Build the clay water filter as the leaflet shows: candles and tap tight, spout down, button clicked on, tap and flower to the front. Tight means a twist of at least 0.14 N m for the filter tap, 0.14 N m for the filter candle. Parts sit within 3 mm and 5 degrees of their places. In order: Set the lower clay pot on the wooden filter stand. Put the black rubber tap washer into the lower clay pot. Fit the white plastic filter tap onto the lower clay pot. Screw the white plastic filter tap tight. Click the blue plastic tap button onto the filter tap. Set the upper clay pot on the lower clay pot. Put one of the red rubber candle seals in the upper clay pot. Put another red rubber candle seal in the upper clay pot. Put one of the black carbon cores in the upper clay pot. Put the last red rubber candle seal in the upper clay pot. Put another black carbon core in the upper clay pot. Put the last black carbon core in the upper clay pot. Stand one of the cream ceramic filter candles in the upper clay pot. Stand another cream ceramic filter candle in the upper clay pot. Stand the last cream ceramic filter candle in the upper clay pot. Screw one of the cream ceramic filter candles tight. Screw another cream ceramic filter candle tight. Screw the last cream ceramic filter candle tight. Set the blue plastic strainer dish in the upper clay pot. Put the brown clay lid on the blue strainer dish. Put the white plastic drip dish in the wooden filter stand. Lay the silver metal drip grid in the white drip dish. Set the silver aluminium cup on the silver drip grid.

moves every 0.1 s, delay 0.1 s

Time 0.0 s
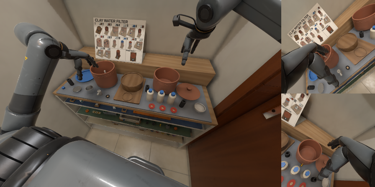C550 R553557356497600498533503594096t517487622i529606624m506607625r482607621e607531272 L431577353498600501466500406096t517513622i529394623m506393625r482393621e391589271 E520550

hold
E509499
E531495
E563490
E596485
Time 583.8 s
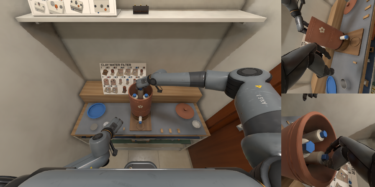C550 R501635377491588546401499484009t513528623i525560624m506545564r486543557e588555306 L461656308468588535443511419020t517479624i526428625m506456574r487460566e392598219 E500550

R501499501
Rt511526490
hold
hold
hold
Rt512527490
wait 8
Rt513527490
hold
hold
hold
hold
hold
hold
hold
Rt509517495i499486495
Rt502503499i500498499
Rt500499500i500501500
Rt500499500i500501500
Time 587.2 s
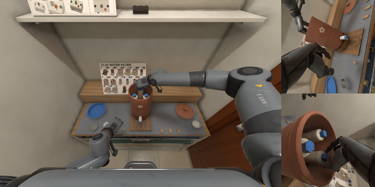C550 R501635378492588547401499485017t516523623i526570625m506544572r487541564e588554307 L461656308468588535443511419020t517479624i526428625m506456574r487460566e392598219 E500550

Rr500499503
hold
Rm500500501
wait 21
Re502508498
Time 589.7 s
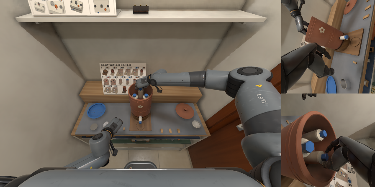C550 R501635378492588547401499485017t517523623i526570625m506544575r487540567e588554307 L461656308468588535443511419020t517479624i526428625m506456574r487460566e392598219 E500550

Re507521494
Re508529491
Re506532490
R500499500e503532489
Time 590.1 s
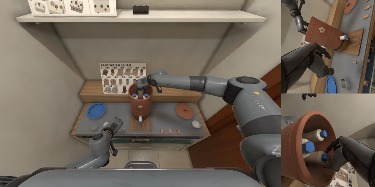C550 R501636378492588547401499485017t517523623i526570625m506544575r487540567e590566303 L461656308468588535443511419020t517479624i526428625m506456574r487460566e392598219 E500550

Re501533489
Re498533488
Re495533487
Re492533487
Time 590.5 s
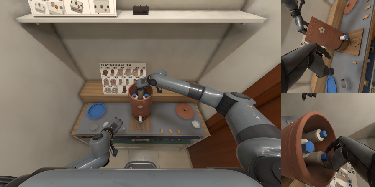C550 R501636377492588547401499485017t517523623i526570625m506544575r487540567e590581298 L461657308468588535443511419020t517479624i526428625m506456574r487460566e392598219 E500550

Re490530488
hold
hold
hold
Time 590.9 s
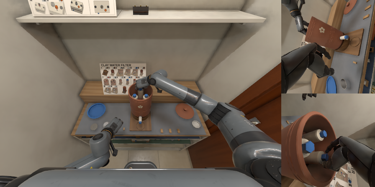C550 R501636377492588547401499485017t517523623i526570625m506544575r487540567e587588295 L461657308468588535443511419020t517479624i526428625m506456574r487460566e392598219 E500550

R500500500501496500500
R501500500501491500500
R501500500500487500500
R501500500499485500500
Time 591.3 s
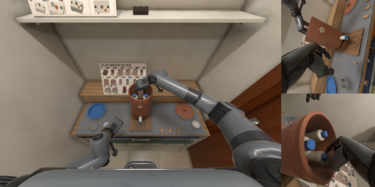C550 R501636378486588546404499473017t517523623i526570625m506544575r487540567e586587296 L461657308468588535443511419020t517479624i526428625m506456574r487460566e392598219 E500550

R501500501499487500500
R500500501500491500500
R500500500500495500500
hold
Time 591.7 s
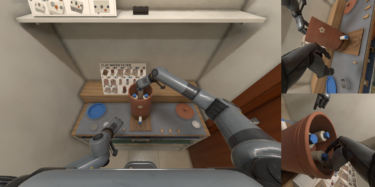C550 R501636378480588543409499459017t517523623i526570625m506544575r487540567e584585298 L461657308468588535443511419020t517479624i526428625m506456574r487460566e392598219 E500550

hold
hold
R500501500
Rt500502500i500499500
Rt500504500i499496500
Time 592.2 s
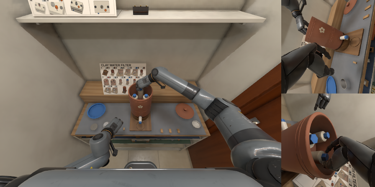C550 R501636378480588543409499459017t517523623i526570625m506544575r487540567e583586298 L461657308468588535443511419020t517479624i526428625m506456574r487460566e392598219 E500550

hold
R500500499t500504500i500496500
Rt500499500i499496500
hold
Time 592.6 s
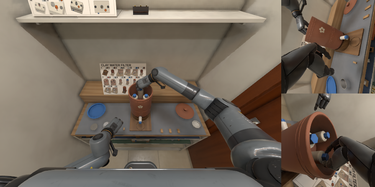C550 R501636378480588543409499459011t516526623i525565625m506544575r487540567e583586298 L461657308468588535443511419020t517479624i526428625m506456574r487460566e392598219 E500550

Ri500498500
Rt501511498i499491497m500500499r500500499
Rt502522494i498481493m500500497r500500497
Rt504530490i498474488
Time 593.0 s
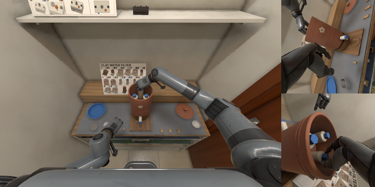C550 R501636378480588543409499459010t516527623i525563624m506544574r487540566e584586298 L461657308468588535443511419020t517479624i526428625m506456574r487460566e392598219 E500550

Rm500500497r500500497
Rt504529489i498473487m500500497r500500497
Rm500500497r500500497
Rm500500497r500500497
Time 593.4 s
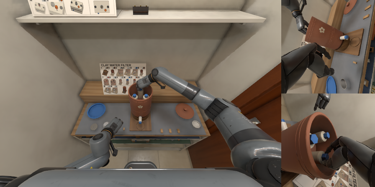C550 R501636378479588543409498459008t516528623i525562624m506544570r487540562e584586298 L461657308468588535443511419020t517479624i526428625m506456574r487460566e392598219 E500550

Rm500500497r500500497
hold
Rm500500497r500501498
hold
Rm500500497r500501498
hold
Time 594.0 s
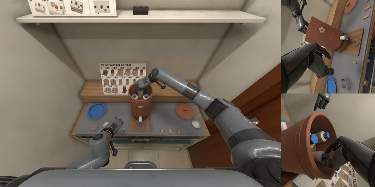C550 R501636378479588543409498459008t516529623i525562624m506544565r487541558e584586298 L461657308468588535443511419020t517479624i526428625m506456574r487460566e392598219 E500550

R500501500501503499500
R499501500501507499500m500501499r500501499
R499501500500508499500
R499501501500508499500
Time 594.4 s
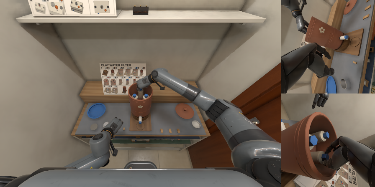C550 R501636378483588544406498467008t515528623i525562624m506545563r486542556e585586297 L461656308468588535443511419020t517479624i526428625m506456574r487460566e392598219 E500550

R499501501501508499500
R499501501501508499500
R499501502501508499500
R500501502502508498500t508530489i498475489
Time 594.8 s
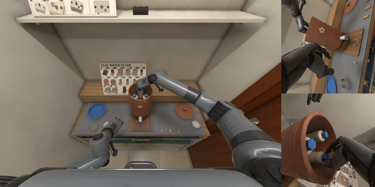C550 R501636377488588545403498478008t513528623i525561624m506545563r486542556e586587296 L461656308468588535443511419020t517479624i526428625m506456574r487460566e392598219 E500550

R500500502502509498500
R500500502501509499500
R500500503501509499500t510531488i498477489
R501500503502508498500
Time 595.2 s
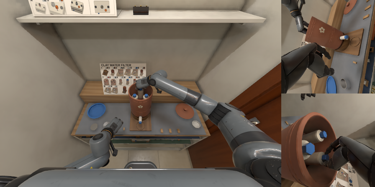C550 R501636377493589546401498489008t511527623i525559623m506545563r486542556e587589294 L461657308468588535443511419020t517479624i526428625m506456574r487460566e392598219 E500550

R501500503502506498500
Rt512531488i498478490
R501500502
hold
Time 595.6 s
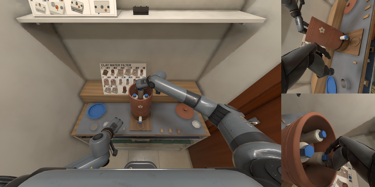C550 R501636377496588547400498494008t512527623i525559623m506545563r486542556e588589294 L461657308468588535443511419020t517479624i526428625m506456574r487460566e392598219 E500550

hold
hold
Rt513532488
hold
hold
hold
hold
hold
hold
Rt514532487
hold
hold
hold
hold
hold
hold
Rt514532487
hold
hold
Rt515533487
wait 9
Rt515533486
hold
Rt510519495i499487496
Rt501502500i500499500
Rt500499500i500501500
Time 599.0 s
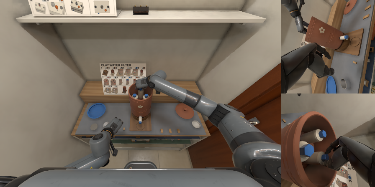C550 R501636377496588547400499493010t513526624i525560624m506545563r486542556e588589294 L461657308468588535443511419020t517479624i526428625m506456574r487460566e392598219 E500550

Rt500499500i500501500
Rt500498500i500501500
Rt500498500i500501500
Rt502495499i501506500m500499504r500499503
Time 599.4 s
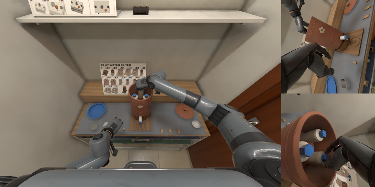C550 R501636378497588548400500494013t513524624i525563624m506545563r486542556e588590294 L461657308468588535443511419020t517479624i526428625m506456574r487460566e392598219 E500550

Rt503498500i501508501m500498507r500499505
Ri501508501m500499508r500500506
Rt502502500i500502500m500500506r500499506
Ri500499500m500501505r500499505
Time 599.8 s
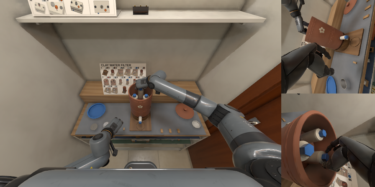C550 R501636378497588548400500495019t516522624i526571625m506543571r487541562e587590294 L461657308468588535443511419020t517479624i526428625m506456574r487460566e392598219 E500550

Rr500499504
Rm500500502
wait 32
R500499500
R500497500
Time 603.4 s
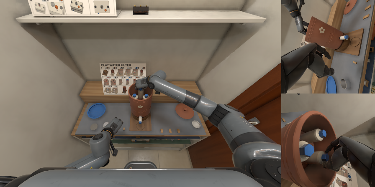C550 R501636378497588548400500495017t517523623i526569625m506544575r487541566e587590294 L461657308468588535443511419020t517479624i526428625m506456574r487460566e392598219 E500550

R500495500
R500493500
R499491499499502500500
R499490498497504500500
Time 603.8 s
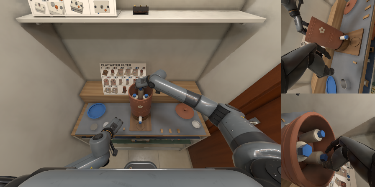C550 R501634378497588548400500495017t517523623i526569625m506544575r487541566e588589294 L461657308468588535443511419020t517479624i526428625m506456574r487460566e392598219 E500550

R499490497495506500500
R498490496493508500500
R496492495492510499500
R496493494490512499500
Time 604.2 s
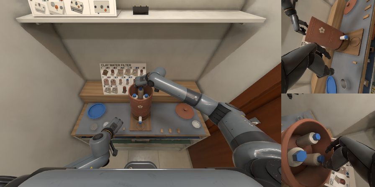C550 R500630376502592540400500506017t517523623i526569625m506544575r487541566e587588295 L461657308468588535443511419020t517479624i526428625m506456574r487460566e392598219 E500550

R496493493489513499500
R496493494490513499500
R496495494490513500500
R496496493489513500500
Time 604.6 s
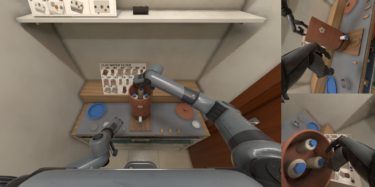C550 R499627372510597524403504525017t517523623i526569625m506544575r487541566e583588297 L461657308468588535443511419020t517479624i526428625m506456574r487460566e392598219 E500550

R497497494490513501500
R496498494490513502500
R496499494490514503500
R496500495491514503500
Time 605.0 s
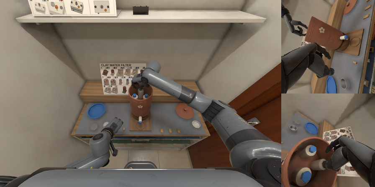C550 R497626369511599506410507543017t517523623i526569625m506544575r487541566e580589298 L461657308468588535443511419020t517479624i526428625m506456574r487460566e392598219 E500550

R496502495491514504500
R496502495491514504500
R497502495492514504500
R496502495491514504500
